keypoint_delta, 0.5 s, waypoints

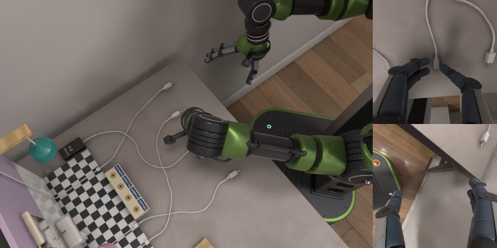R 118 887 547, -46 88 -8, -85 -41 32, 126, tips 0 -75 146, 12 74 147, -12 74 147. L 18 868 301, 5 100 -2, -35 4 93, 19, tips 0 18 145, 12 -18 147, -12 -17 147. Camera 1684, -2 92 38, 100 2 0

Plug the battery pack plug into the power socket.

R500500500 L500521502498499504498499495t500500500i500500500m500500500
